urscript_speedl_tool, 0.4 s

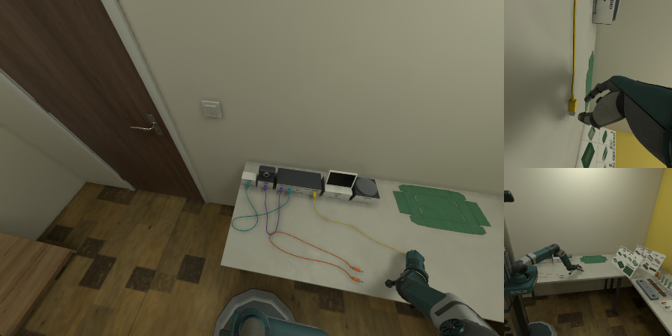R 719 838 97, 79 60 -12, 25 -14 96, 7, tips 15 39 124, 21 82 125, 5 40 64. Base. Head 100 54. Camera 877, 0 81 59, 100 0 0

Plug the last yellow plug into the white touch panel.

speedl(in_tool([0.043, -0.007, 0.030, 0.00, 0.00, 0.00]), a=5)
rq_move(237)
set_thumb([0.000, 0.000, 0.000])
set_index([0.000, 0.000, 0.000])
set_middle([0.000, 0.000, 0.000])
set_base([0.000, 0.000, 0.000])
set_head([0.00, 0.00])
